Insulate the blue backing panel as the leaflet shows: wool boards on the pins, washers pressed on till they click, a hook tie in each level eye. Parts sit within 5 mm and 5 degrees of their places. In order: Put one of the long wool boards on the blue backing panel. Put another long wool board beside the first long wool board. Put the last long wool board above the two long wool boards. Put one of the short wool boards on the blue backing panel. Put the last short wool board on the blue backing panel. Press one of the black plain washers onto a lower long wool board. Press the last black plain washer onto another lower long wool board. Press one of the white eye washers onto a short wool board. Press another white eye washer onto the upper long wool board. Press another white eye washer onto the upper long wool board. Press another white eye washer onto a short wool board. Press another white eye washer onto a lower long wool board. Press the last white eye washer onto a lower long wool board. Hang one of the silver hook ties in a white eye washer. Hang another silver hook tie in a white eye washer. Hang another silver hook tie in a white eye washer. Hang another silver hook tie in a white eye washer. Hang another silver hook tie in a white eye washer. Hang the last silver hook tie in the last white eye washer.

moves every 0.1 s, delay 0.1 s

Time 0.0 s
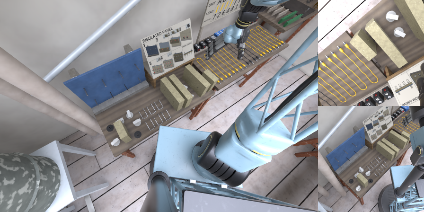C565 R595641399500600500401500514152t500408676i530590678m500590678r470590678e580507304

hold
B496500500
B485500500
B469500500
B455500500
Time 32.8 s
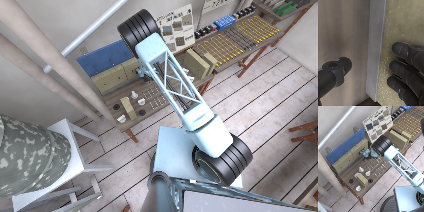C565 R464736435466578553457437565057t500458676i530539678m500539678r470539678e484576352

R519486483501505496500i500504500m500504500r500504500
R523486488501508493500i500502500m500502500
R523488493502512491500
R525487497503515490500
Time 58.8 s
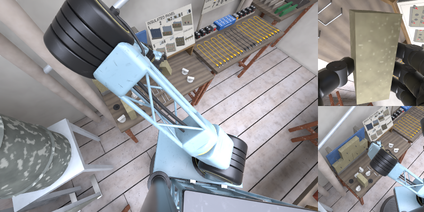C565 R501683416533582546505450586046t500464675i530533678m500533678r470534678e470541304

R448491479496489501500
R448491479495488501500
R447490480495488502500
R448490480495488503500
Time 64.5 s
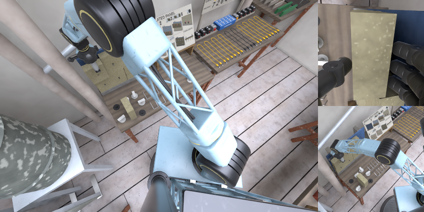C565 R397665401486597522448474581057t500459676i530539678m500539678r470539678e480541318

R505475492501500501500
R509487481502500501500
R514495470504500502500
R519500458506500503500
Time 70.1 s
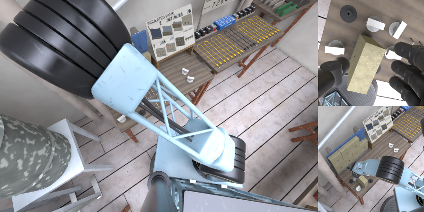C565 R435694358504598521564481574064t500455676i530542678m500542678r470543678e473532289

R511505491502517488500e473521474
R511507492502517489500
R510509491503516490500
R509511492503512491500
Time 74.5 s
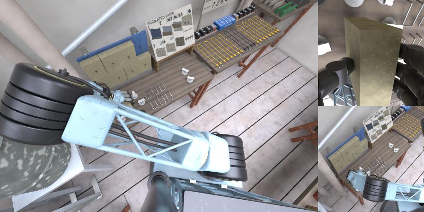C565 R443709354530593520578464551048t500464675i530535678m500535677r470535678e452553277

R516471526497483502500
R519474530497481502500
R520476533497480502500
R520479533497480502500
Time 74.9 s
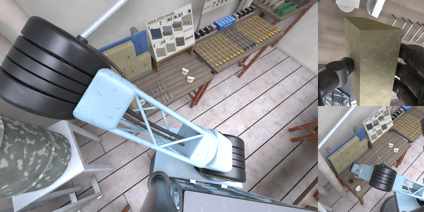C565 R449697364523595522564468569048t500464675i530535678m500535677r470535678e463541284

R520480534498480502500
R521481535499481502500
R521482535499481502500
R521484535499480502500
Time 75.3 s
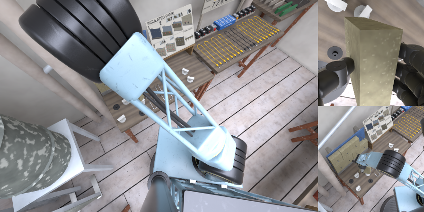C565 R457690378514596525543471585048t500464675i530535678m500535677r470535678e476532296

R521484535500480502500
R521484535500480502500
R520484534500481502500
R520484535501481502500e536490523
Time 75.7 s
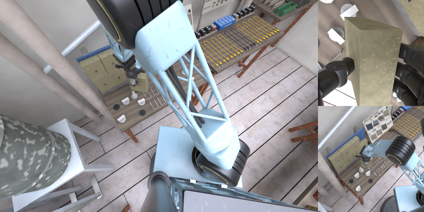C565 R465683393505596527518472594048t500464675i530535678m500535677r470535678e491526308

R521484535502481502500e532493519
R520484536502480501500e531494519
R520484537502480501500e533495520
R519485537503480501500e533497521
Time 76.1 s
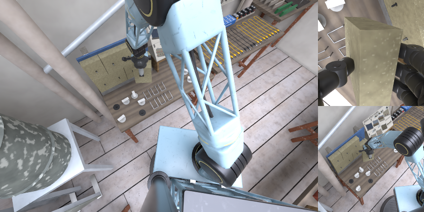C565 R473677407496595529492470595048t500464675i530535678m500535677r470535678e505523317

R517485537504480502500e534499521
R516485538504480501500e533501521
R514486540504480501500e531503522
R510488540504482501500e530506523
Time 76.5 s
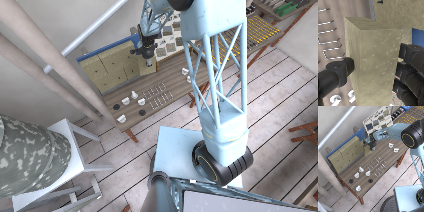C565 R479671423486594531466466588048t500464675i530535678m500535677r470535678e517522325

R505490538504484501500e528508524
R498493533503489501500e518510521
R493496526502495501500
R493499514
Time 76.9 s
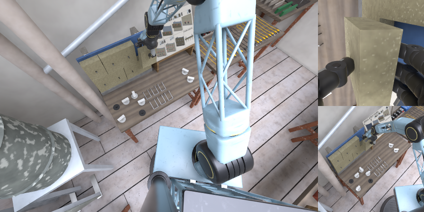C565 R480667437479592532450462578048t500464675i530535678m500535677r470535678e527526334

R497500505
hold
hold
hold
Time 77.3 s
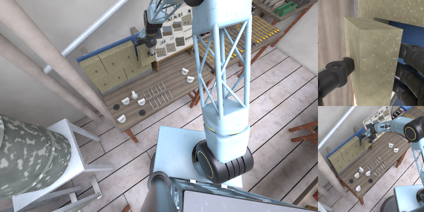C565 R479667440479592533450461578048t500464675i530535678m500535677r470535678e526527337

R498502504501499501500
R496504508
R496505510
R495502509
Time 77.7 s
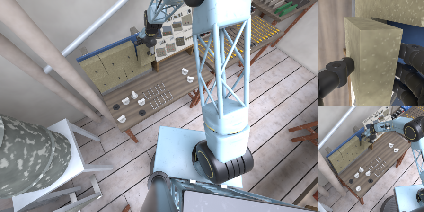C565 R478669442478592533450460577048t500464675i530535678m500535677r470535678e527529338

R495499507
R495498507
R495500508
R494500510
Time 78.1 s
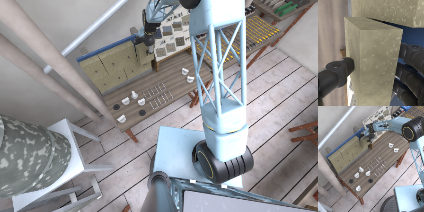C565 R476669445478592533450460577048t500464675i530535678m500535677r470535678e526531340

R494499511
R493499511
R493499511
R494500509
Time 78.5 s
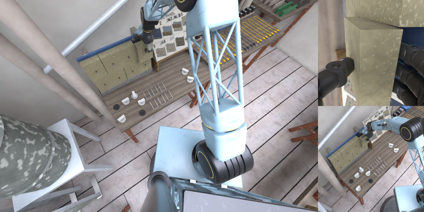C565 R473669450478592533450460577048t500464675i530535678m500535677r470535678e524533342

R496500506
hold
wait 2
Rt500514497i500492499m500493499r500493499
Rt500505499i500497500m500498500r500498500
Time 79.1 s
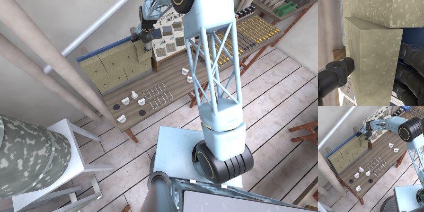C565 R472669452478592533450460577049t500463675i530535678m500536678r470536678e522535344

Rt500499500i500501500m500501500r500501500
hold
Rt500499500i500501500m500501500r500501500
Ri500501500m500501500r500501500
Rt500498500i500502500m500502500r500502500
Rt500498500m500502500r500502500
Rt500498500
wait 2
Rr500501500
hold
Rr500502500
hold
Rm500501500
R500493500
R500482500m500502500
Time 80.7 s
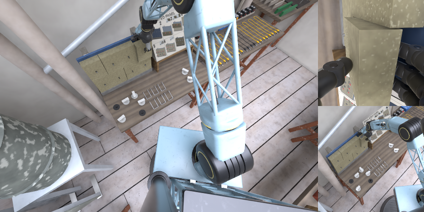C565 R472669452478592533450460577055t500460675i530538678m500538678r470538678e523535344

R501474498501500500500
R503475496
R508483489501500501500i500501500m500499500
R514491480503500502500t500499500m500499500r500499500
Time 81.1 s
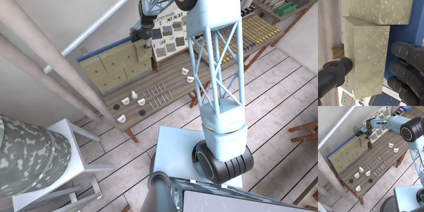C565 R472660451478591534450459576057t500460675i530538678m500540678r470540678e524531340

R521498468504500503500r500499500
R526501459505500504500
R526505460506500504500m500501500r500500501
R522509467506500504500
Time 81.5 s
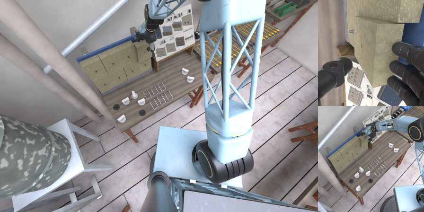C565 R479658440474588539452453574057t500459675i530539678m500539678r470539678e533522332

R514517477506500504500
R508527488507500505500
R503538497508500506500
R499546504510500506500r500500499
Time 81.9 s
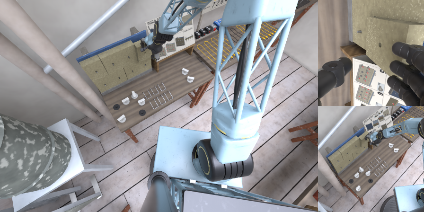C565 R486665430469582548455443569058t500459675i530539678m500540678r470539679e544520332

R496551506511500507500e522542549
R495553506511500508500e512546548
R495549507511500508500e501546543
R494540509509499506500e497541535
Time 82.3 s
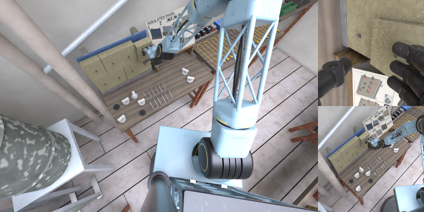C565 R485684432463572559461430560058t500459675i530539678m500540678r470539678e552534349

R491529512506499504500
R489517517504500503500
R489510518
R491507515
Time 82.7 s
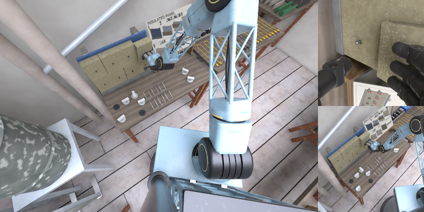C565 R481696437458564565465423553058t500459675i530539678m500540678r470539678e550548361

R493508510
R495509507
R495510507
R496508507
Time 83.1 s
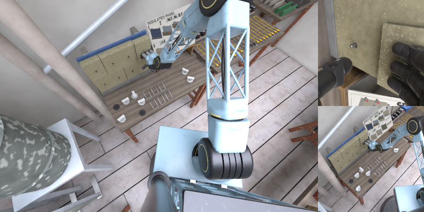C565 R478699442458563565466422553058t500459675i530539678m500540678r470539678e548553364

R497505506
hold
hold
hold
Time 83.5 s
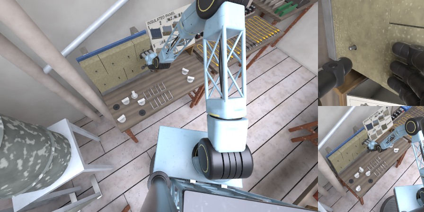C565 R476702444458563565466422553058t500459675i530539678m500540678r470539678e547555365

R505495492
R510490484
R517484475
R519482471
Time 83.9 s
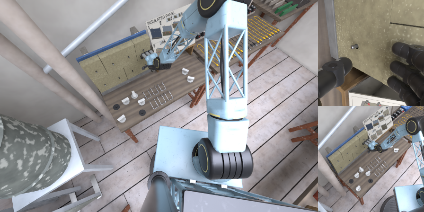C565 R478700441458563565466422553058t500459675i530539678m500540678r470539678e548553364

R517485474
R512488481
R507494490
R502498496
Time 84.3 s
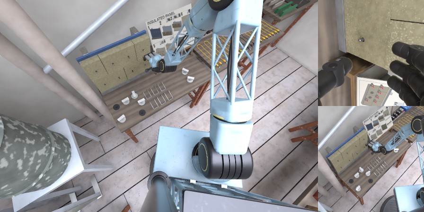C565 R485694431458563565466422553058t500459675i530539678m500540678r470539678e552545358

hold
hold
Rt500497501i500505501m500502501r500505501
Rt500484505i500520502m500515504r500522503
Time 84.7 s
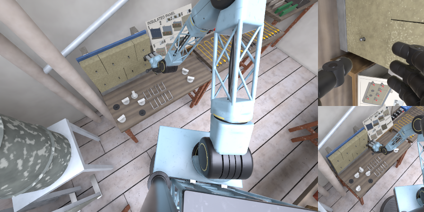C565 R486693430458563565466422553058t500459675i530539678m500540678r470539678e553544358

Rt500466505i500552498m500529504r500550500
Rt500454500i500571485m500542500r500566488
Rt500462497i500563478m500537497r500556481
Rt500477495i500537480r500538479
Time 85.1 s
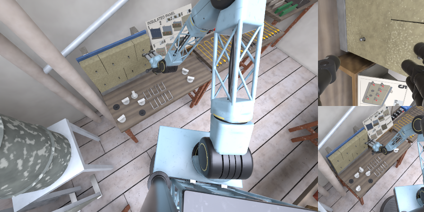C565 R486693430458563565466422553113t500431681i530586678m500567682r470585679e553544358

Rt500490496i500515488
Rt500496498i500506495m500503499r500511492
hold
R500501493499500499500t500501499m500497499
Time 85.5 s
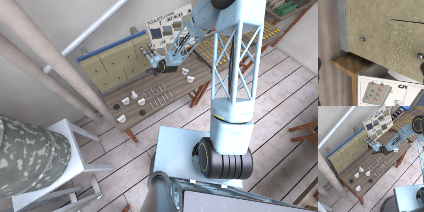C565 R486693430458563565466422553152t500409676i530621660m500590679r470623659e553544358

R500503482498499497500t500506500m500493500
R497507468496497494500t500510500m500491500
R493513458493495490500t500511500m500490500
R489518452491494486500t500510500m500490500
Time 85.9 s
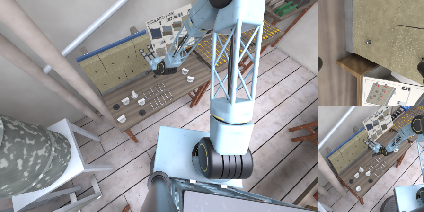C565 R485695423459566563462425554146t500414676i530624658m500583679r470625657e550542356

R486520451489493485500t500508499m500490499
R486520451489493485500t500507499m500490499
R488520454489493486500t500506500m500489500e454493482
R487520455489492486500t500506500m500489500e455496483
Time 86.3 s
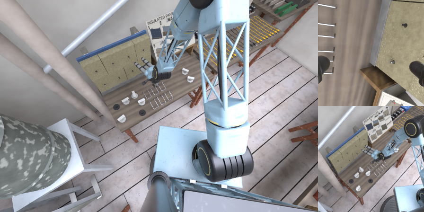C565 R481703404467581549444441558122t500425676i530624658m500570678r470625657e533537349

R487520457488492487500t500507500m500489500e453499482
R486520458488492488500t500508500m500489500e448501478
R486521457488492488500t500509500m500489500e446504477
R486523455488491488500t500509500m500488500e445508476
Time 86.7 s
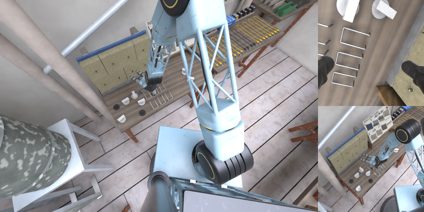C565 R476712386477592533429461558102t500432676i530624658m500557678r470625657e515537342

R486525455487491488500t500509500m500488500e446513477
R486526455487491488500t500509500m500488500
R486529456487491488500t500509500m500488500
R487531459487491490500t500509500m500488500e455526487
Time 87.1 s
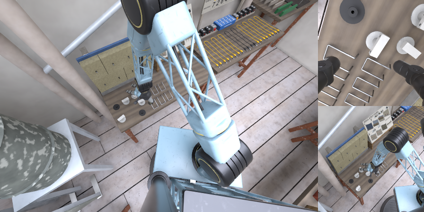C565 R470721367490598515417483553079t500441676i530624658m500544678r470625657e495541334

R490530469490493493500t500509500m500488500e466526495
R494525480494496496500t500510500m500489500e479522502
R499515490497498498500t500511500m500495500
Rt500512500m500496500
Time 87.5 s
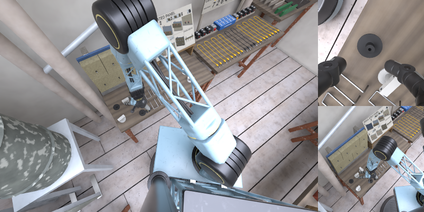C565 R467733354500600501411500546055t500451676i530624658m500530678r470625657e480551331

R500500500t500512500
Rt500512500
Rt500505500m500499500
R500500500t500505499i500499501m500491498r500499501
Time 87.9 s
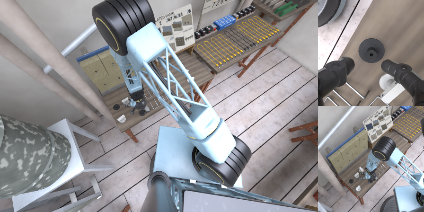C565 R466735353500600500411500545039t500464676i530624658m500526678r470625657e480553331

Ri500501499m500499500r500500499
Rt500505499m500501500
Rt500506499i500500499m500496499r500499500
Rt500511497i500496503m500485495r500498502
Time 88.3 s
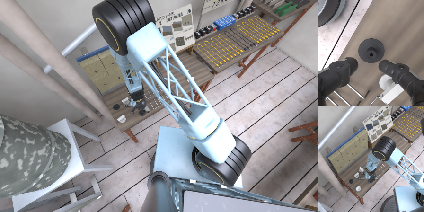C565 R466735353500600500411500545031t500468676i530624658m500523678r470622659e480553331

Rt500501500i500502498m500502500r500504496
Rt500500501m500507502r500505496
Rt500497502i500505496
Ri500505496r500505496
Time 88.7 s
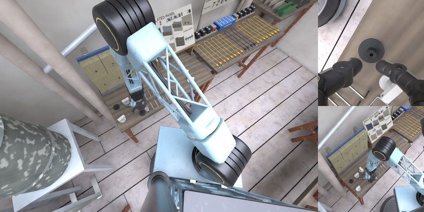C565 R466735353500600500411500545024t500474675i530620661m500520677r470620661e480553331

R500502500i500504496r500504496
R500513500i500503497
R500523500t500502500i500502498m500498500
R501528500t500503499i500502498m500495499r500500501
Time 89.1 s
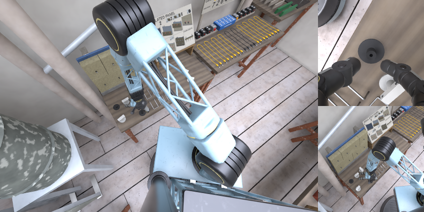C565 R466737353500600500411500545030t500472676i530622659m500525678r470624657e479554333

R500524501t500509497i500499500m500487496r500495505
R501514501t500502499i500503497m500498499r500499500
Rt500500501i500505496m500503501
Ri500505496m500507502r500504496
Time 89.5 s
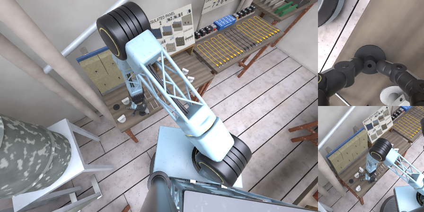C565 R466746353500600500411501545017t500477674i530619662m500517676r470621660e477563337

R500500499t500497501i500505496m500501501r500505496
Rm500496500
Rm500496500
Rm500496500
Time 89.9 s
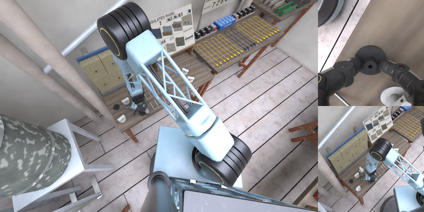C565 R466746353500600500411500545024t500474676i530624658m500521678r470623658e477563337

Rm500496500
Rm500496500
Rt500504499i500499501m500495498r500499501
Rt500513496i500495504m500484493r500496503
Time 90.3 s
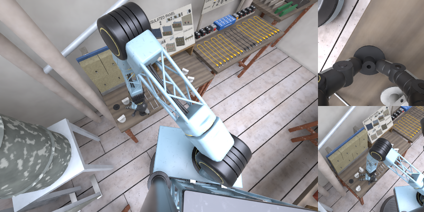C565 R466746353500600500411500545020t500473676i530625657m500516678r470625657e477563337

Rt500503500i500500499m500499500r500499500
Rt500505499i500499501m500492498r500499501
Rt500512496i500495504m500480492r500494505
Rt500519492i500492506m500470485
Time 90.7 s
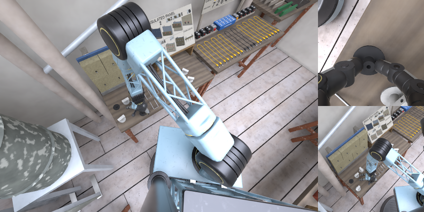C565 R466746353500600500411500545016t500476676i530623658m500515677r470623658e477563337

Ri500492506m500472485r500492506
Rt500520492i500492506m500472485r500492506
Ri500492505r500492505
Ri500492505m500471485r500492505
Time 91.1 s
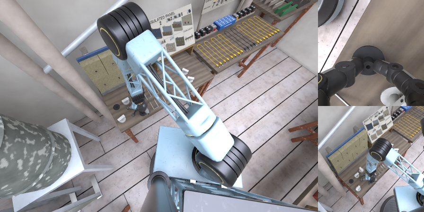C565 R466746353500600500411500545012t500477675i530614665m500513677r470615665e477563337

Ri500492505r500492505
Ri500492505r500492505
R500491500501500500500i500492505r500492505
R500478501502500501500i500491504r500493504
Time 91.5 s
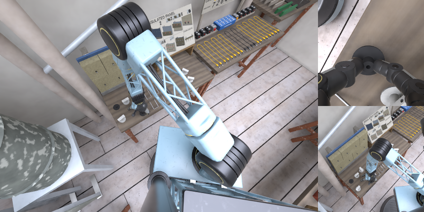C565 R466746353500600500411500545012t500477675i530605671m500513677r470605671e477563337

R499469503505500503500
R497469507509500506500i500495502r500497501
R495473510513500509500
R492476513516500510500
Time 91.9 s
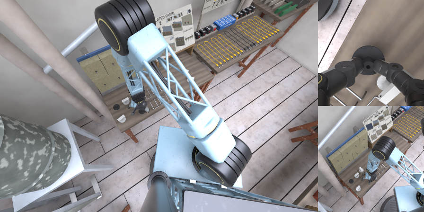C565 R465736354496600507411493545012t500477675i530596675m500513677r470598675e481553333

R491480516517500511500r500497501
R489484519517500511500e512495506
R488487521517500511500
R488489523518500511500
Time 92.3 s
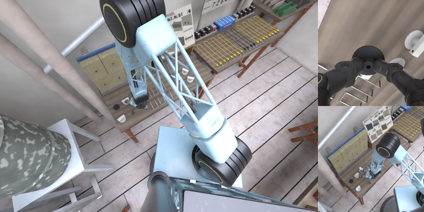C565 R462727361482594529414471541012t500477675i530595676m500513677r470595676e487547333

R487492522518499511500
R487494524518500512500
R486496525518500512500
R486497524518500512500
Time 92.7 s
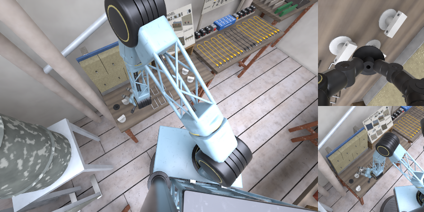C565 R456723371468581550420449531012t500477675i530594676m500513677r470594676e486552337

R486498524518499511500
R486498525518500511500
R486498525518500512500
R485499524518500512500
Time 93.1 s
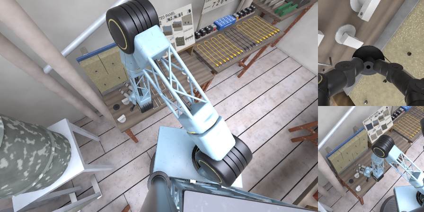C565 R450721382457561567429431517012t500477675i530594676m500513677r470594676e482563342

R485500525518500511500
R486500526518500511500
R486500526518500512500
R485500526518500512500
